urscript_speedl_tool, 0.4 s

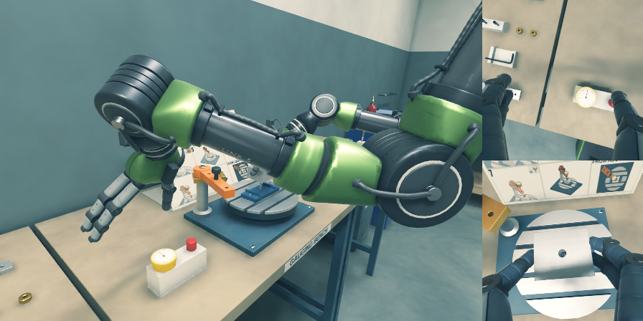R 76 277 780, -44 81 39, 66 0 75, 64, tips 0 -41 145, 12 40 146, -12 40 147. L -177 246 429, -41 90 12, 54 13 83, 126, tips 0 75 145, 12 -74 147, -12 -74 147. Base. Camera 427, 1 31 95, 100 -3 0

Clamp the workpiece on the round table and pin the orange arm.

speedl(in_tool([-0.012, -0.001, 0.018, 0.00, 0.00, 0.00]), a=5) # right
rq_move(156) # right
set_thumb([0.000, 0.000, 0.000]) # right
set_index([0.000, 0.000, 0.000]) # right
set_middle([0.000, 0.000, 0.000]) # right
speedl(in_tool([0.000, 0.000, 0.000, 0.00, 0.00, 0.00]), a=5) # left
rq_move(0) # left
set_thumb([0.000, 0.000, 0.000]) # left
set_index([0.000, 0.000, 0.000]) # left
set_middle([0.000, 0.000, 0.000]) # left
set_base([0.000, 0.000, 0.000])
